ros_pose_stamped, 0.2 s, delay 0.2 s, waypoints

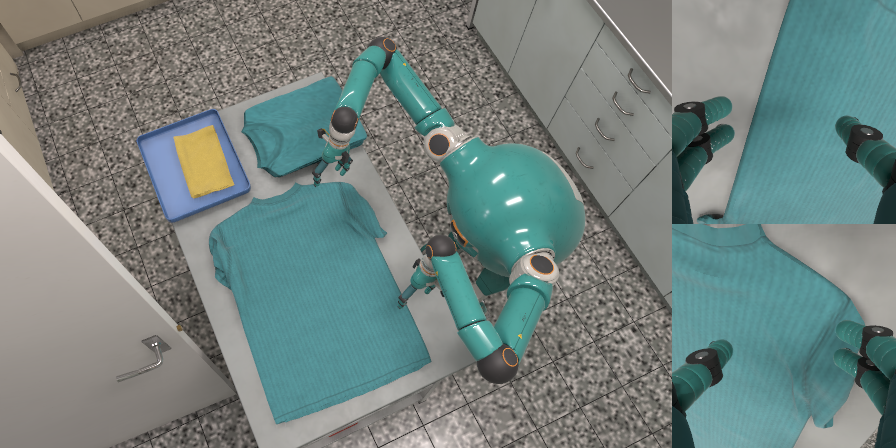R 434 -320 119, 27 10 -96, -93 -22 -28, 76, tips 0 -48 146, 12 46 147, -12 46 147. L 388 120 119, 27 10 -96, 93 22 28, 76, tips 0 48 146, 12 -46 146, -12 -46 147. Base. Camera 797 499 1794, -17 -36 -92, -90 44 -1
right_pose: {position: {x: 0.4339, y: -0.3197, z: 0.1186}, orientation: {x: -0.779, y: 0.611, z: -0.075, w: 0.124}}
right_gripper: {position: 0.0761}
right_thumb: {thumb_x: 0.0000, thumb_y: -0.0475, thumb_z: 0.1459}
right_index: {index_x: 0.0115, index_y: 0.0458, index_z: 0.1468}
right_middle: {middle_x: -0.0115, middle_y: 0.0456, middle_z: 0.1466}
left_pose: {position: {x: 0.3885, y: 0.1203, z: 0.1194}, orientation: {x: 0.613, y: 0.777, z: 0.123, w: 0.074}}
left_gripper: {position: 0.0764}
left_thumb: {thumb_x: 0.0000, thumb_y: 0.0478, thumb_z: 0.1457}
left_index: {index_x: 0.0115, index_y: -0.0457, index_z: 0.1464}
left_middle: {middle_x: -0.0115, middle_y: -0.0457, middle_z: 0.1467}
base: {forward: 0.0000, left: 0.0000, turn_left: 0.000}

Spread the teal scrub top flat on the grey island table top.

right_pose: {position: {x: 0.3663, y: -0.2756, z: 0.1238}, orientation: {x: -0.728, y: 0.680, z: -0.055, w: 0.074}}
right_gripper: {position: 0.0602}
right_thumb: {thumb_x: 0.0000, thumb_y: -0.0401, thumb_z: 0.1454}
right_index: {index_x: 0.0115, index_y: 0.0403, index_z: 0.1468}
right_middle: {middle_x: -0.0115, middle_y: 0.0401, middle_z: 0.1466}
left_pose: {position: {x: 0.3963, y: 0.2114, z: 0.1262}, orientation: {x: 0.682, y: 0.725, z: 0.073, w: 0.055}}
left_gripper: {position: 0.0602}
left_thumb: {thumb_x: 0.0000, thumb_y: 0.0403, thumb_z: 0.1457}
left_index: {index_x: 0.0115, index_y: -0.0400, index_z: 0.1464}
left_middle: {middle_x: -0.0115, middle_y: -0.0403, middle_z: 0.1467}
base: {forward: 0.0001, left: 0.0001, turn_left: 0.000}
